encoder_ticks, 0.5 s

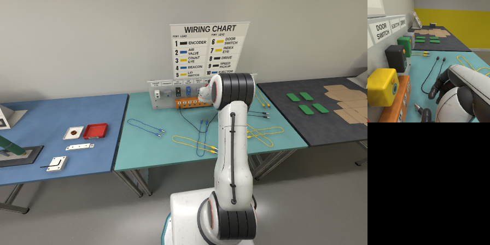R joints 7 39 94 -81 54 146, 741 -244 902, 50 -16 -85, -30 -95 0, 13, tips 25 42 155, 25 91 157, 9 62 105, -14 57 94, -31 55 85. Torso joints 530. Base. Head -8 49. Camera 20 145 1594, 65 -9 -75, -14 -99 0
2128,2494,3121,1125,2664,3709,13,25,42,155,25,91,157,9,62,105,-14,57,94,-31,55,85,530,0,0,2048,1960,2601

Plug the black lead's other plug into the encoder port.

2137,2528,3095,1109,2655,3727,13,25,42,155,25,91,157,9,62,105,-14,57,93,-30,55,85,530,0,0,2048,1961,2601
